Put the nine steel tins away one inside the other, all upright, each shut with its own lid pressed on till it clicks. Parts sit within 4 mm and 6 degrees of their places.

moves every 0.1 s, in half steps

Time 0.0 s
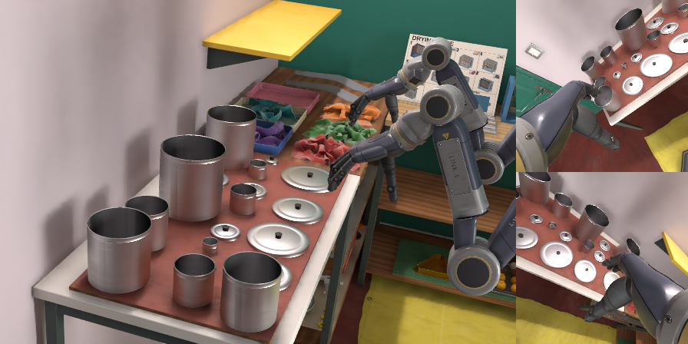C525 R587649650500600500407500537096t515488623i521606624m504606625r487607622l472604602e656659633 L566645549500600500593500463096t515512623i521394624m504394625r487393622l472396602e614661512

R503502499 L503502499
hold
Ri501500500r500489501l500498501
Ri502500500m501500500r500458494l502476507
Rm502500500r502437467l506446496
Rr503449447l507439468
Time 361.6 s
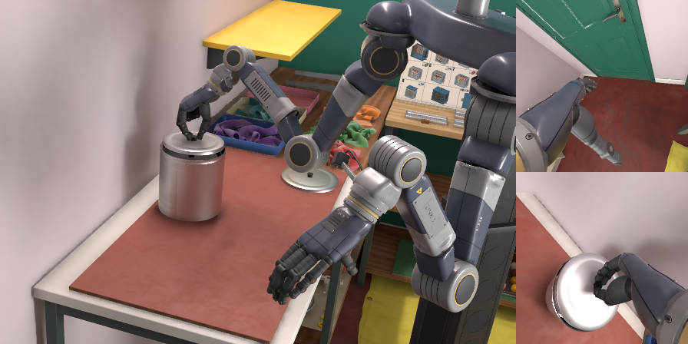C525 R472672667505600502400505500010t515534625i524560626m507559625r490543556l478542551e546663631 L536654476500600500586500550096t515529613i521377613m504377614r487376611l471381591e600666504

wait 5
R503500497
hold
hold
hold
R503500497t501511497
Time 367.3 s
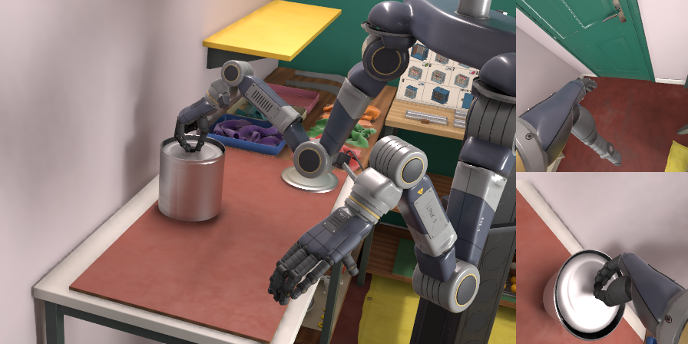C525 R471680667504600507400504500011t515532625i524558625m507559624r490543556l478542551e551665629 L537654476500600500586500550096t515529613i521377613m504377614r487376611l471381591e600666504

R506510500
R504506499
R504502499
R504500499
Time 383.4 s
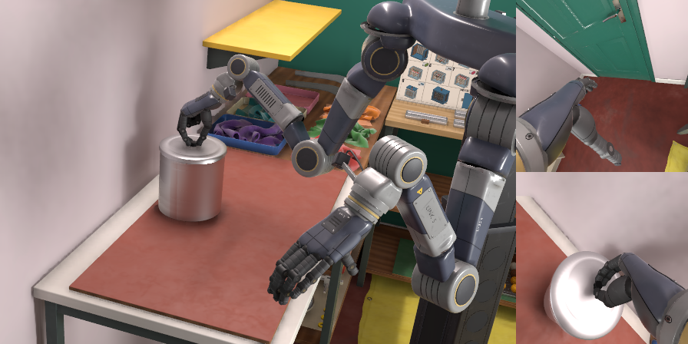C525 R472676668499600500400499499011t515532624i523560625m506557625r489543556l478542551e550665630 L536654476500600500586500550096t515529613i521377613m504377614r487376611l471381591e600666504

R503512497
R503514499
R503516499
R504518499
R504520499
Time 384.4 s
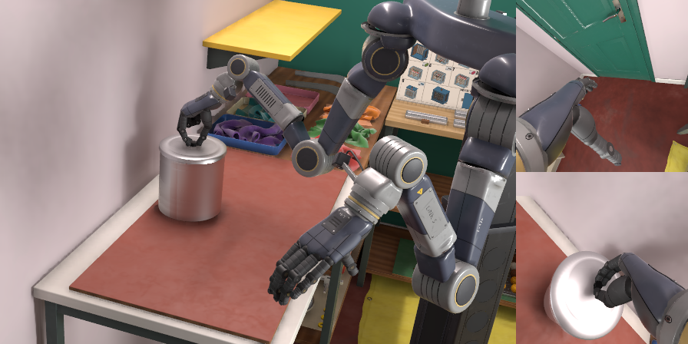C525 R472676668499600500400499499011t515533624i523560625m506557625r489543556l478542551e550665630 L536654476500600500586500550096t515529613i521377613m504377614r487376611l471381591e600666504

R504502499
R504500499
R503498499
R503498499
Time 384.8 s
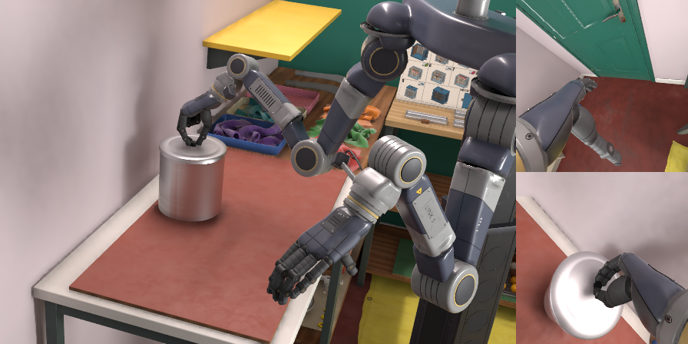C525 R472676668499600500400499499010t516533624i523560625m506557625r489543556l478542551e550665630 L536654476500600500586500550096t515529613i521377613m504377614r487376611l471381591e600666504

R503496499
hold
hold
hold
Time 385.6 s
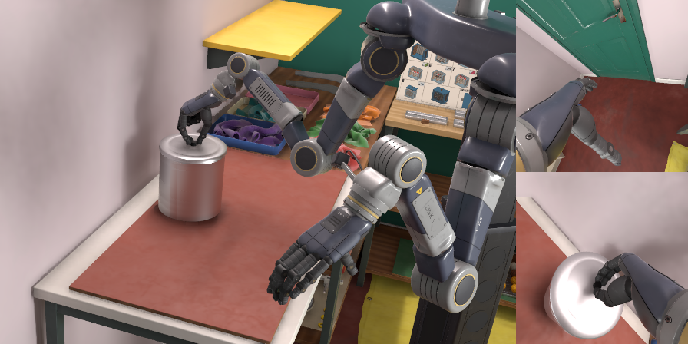C525 R472675668499600500400499499010t515533624i523560625m507557625r489543556l478542551e550665630 L536654476500600500586500550096t515529613i521377613m504377614r487376611l471381591e600666504

hold
hold
hold
hold
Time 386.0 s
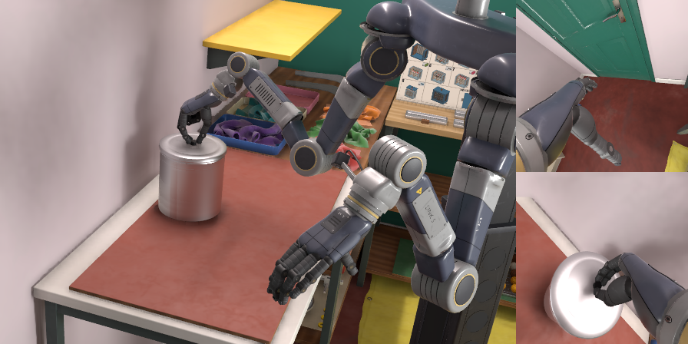C525 R472675668499600500400499499010t515533624i523560625m507557625r489543556l478542551e549665631 L536654476500600500586500550096t515529613i521377613m504377614r487376611l471381591e600666504

R503498497
R503496497
R503492499
R503492499
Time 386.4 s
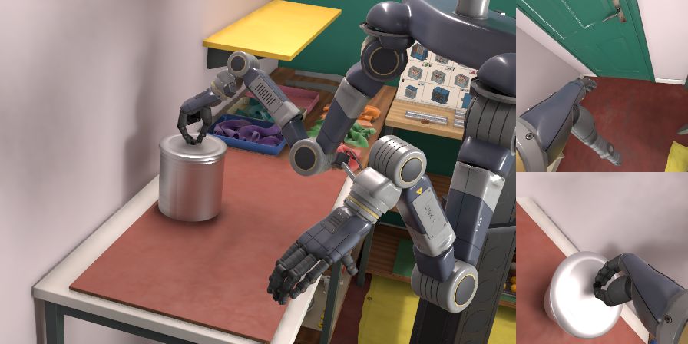C525 R472674668499600500400499499010t515533624i523560625m507558625r489543556l478542551e549665631 L536654476500600500586500550096t515529613i521377613m504377614r487376611l471381591e600666504

R503494499
R503494497
hold
R503496497
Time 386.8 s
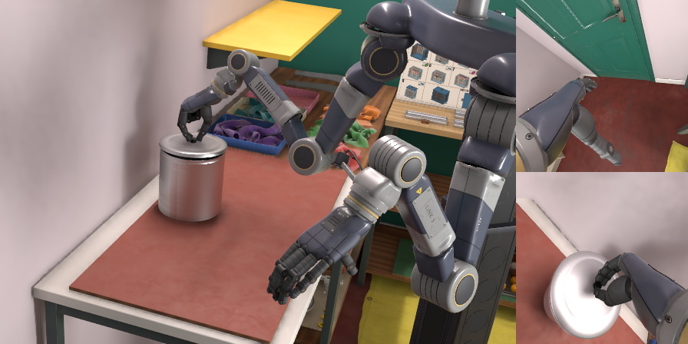C525 R472673668499600500400499500010t515533624i523560625m507558626r489543556l478542551e549664631 L536654476500600500586500550096t515529613i521377613m504377614r487376611l471381591e600666504

hold
hold
hold
R503498497502500501500
R503498497506500500500
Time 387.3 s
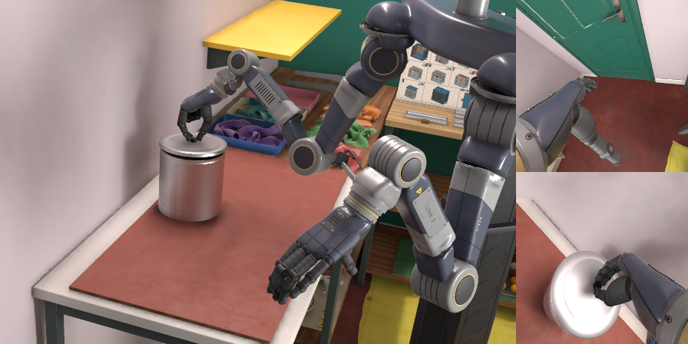C525 R472673668499600501400499499010t515533624i523560625m507558626r489543556l478542551e549664631 L536654476500600500586500550096t515529613i521377613m504377614r487376611l471381591e600666504

R504500495506500500500
R503500497506500500500
R503502499
R504504499504500501500
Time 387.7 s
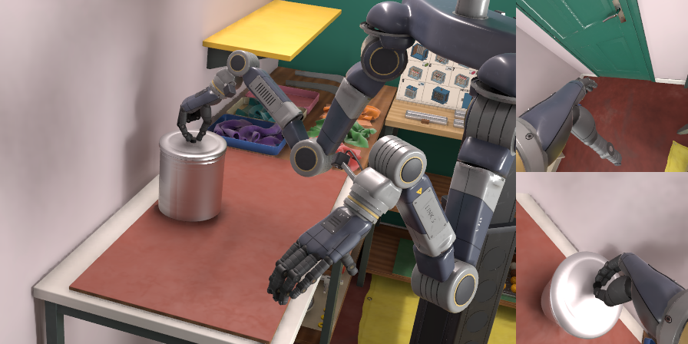C525 R472673668499600505400499499010t515533624i523560625m507558625r489543556l478542551e549665630 L536654476500600500586500551096t515529613i521377613m504377614r487376611l471381591e600666504

R504504499502500501500
R503504499
R503504499
R503506499
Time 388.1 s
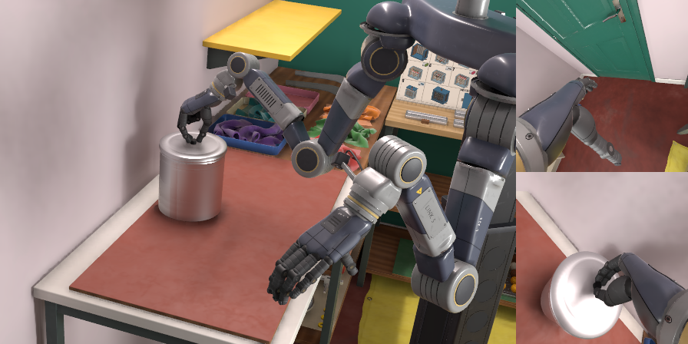C525 R472674668499600505400499499010t515533624i523560625m507558625r489543556l478542551e550665630 L536654476500600500586500550096t515529613i521377613m504377614r487376611l471381591e600666504

R503506499
R503506499
hold
hold
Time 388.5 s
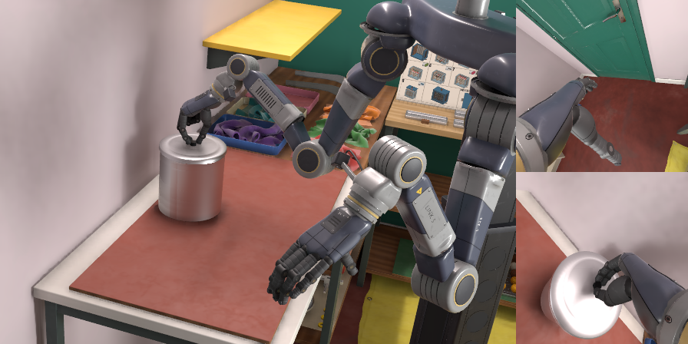C525 R472675668499600505400499499010t515533624i523560625m507558625r489543556l478542551e551666630 L536654476500600500586500550096t515529613i521377613m504377614r487376611l471381591e600666504

hold
R504500499
R505502498
R505504498
R503504499
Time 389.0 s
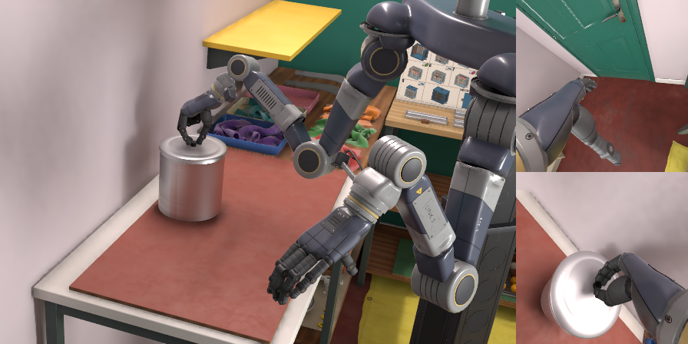C525 R472676668499600505400499499010t515533624i523560625m507558625r489543556l478542551e551666630 L536654476500600500586500550096t515529613i521377613m504377614r487376611l471381591e600666504

R503506499
R503506499
R503508499
R503510499
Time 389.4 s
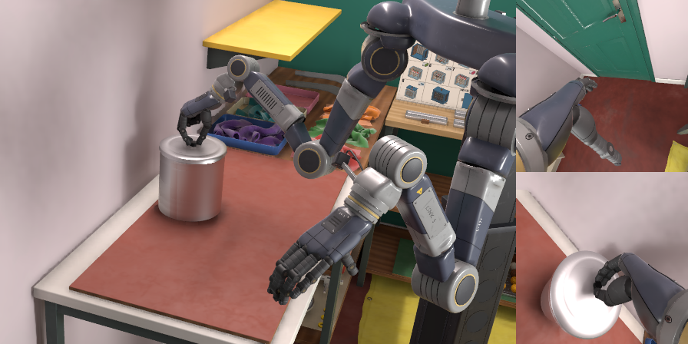C525 R472676668499600505400499499010t515533624i523560625m507557625r489543556l478542551e552666630 L536654476500600500586500550096t515529613i521377613m504377614r487376611l471381591e600666504

R503510499
R503512499t502510496i500494498m499496498
R503514499
R504514499
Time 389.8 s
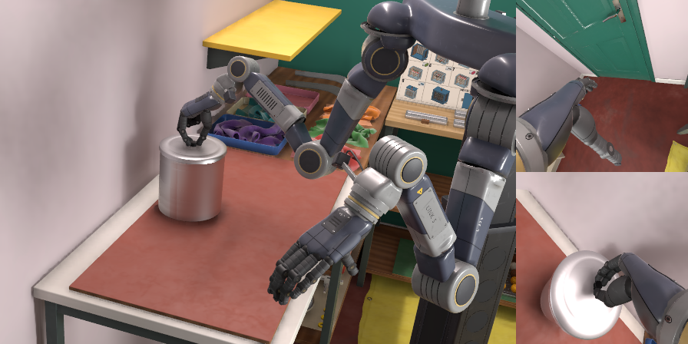C525 R472676668498600506400498499010t515532624i524559625m506557625r489543556l478542551e552666630 L536654476500600500586500550096t515529613i521377613m504377614r487376611l471381591e600666504

R504516499
R503518499i499495499m500498499
hold
R503522497
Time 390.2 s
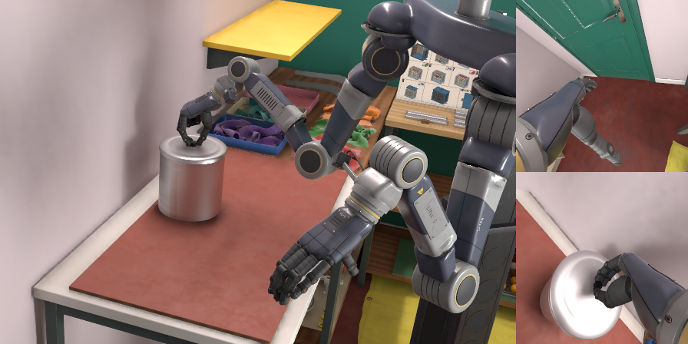C525 R472676668498600506400498499010t515532623i524559625m506557624r489543556l478542551e552666630 L537654476500600500586500550096t515529613i521377613m504377614r487376611l471381591e600666504

hold
R505524498t501510498m500497499
hold
R504524499
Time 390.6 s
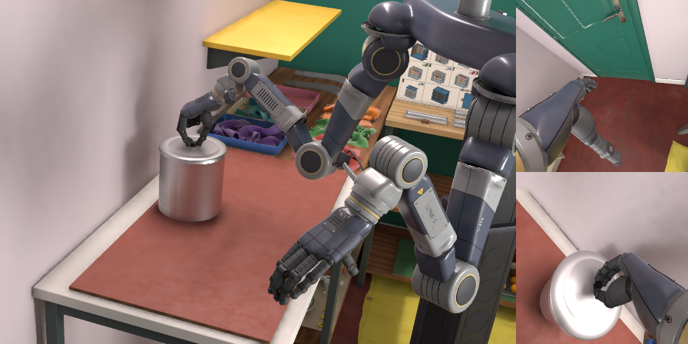C525 R472677668498600506400498500010t515532624i524559625m506557624r489543556l478542551e552666630 L537654476500600500586500550096t515529613i521377613m504377614r487376611l471381591e600666504

hold
hold
R503518499
R503514499
R503508499
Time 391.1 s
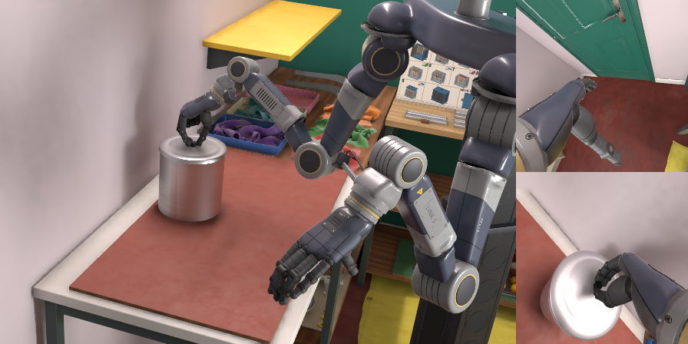C525 R472677668498600505400498499010t515532624i524559625m506556624r489543556l478542551e552666630 L536654476500600500586500550096t515529613i521377613m504377614r487376611l471381591e600666504

R504502499
R505498498
R505496498
R503494497
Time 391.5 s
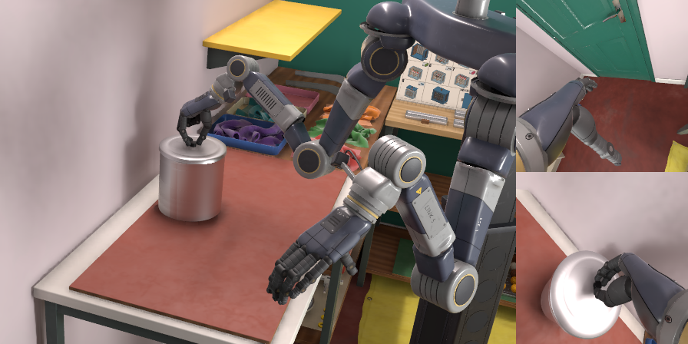C525 R472676668499600505400499499010t515533624i524560626m506557625r489543556l478542551e551666630 L536654476500600500586500550096t515529613i521377613m504377614r487376611l471381591e600666504

R503494499i498494498
R503494499t501510497i498493497m500495498
R503494497
Rt501507498i499494498m500499499
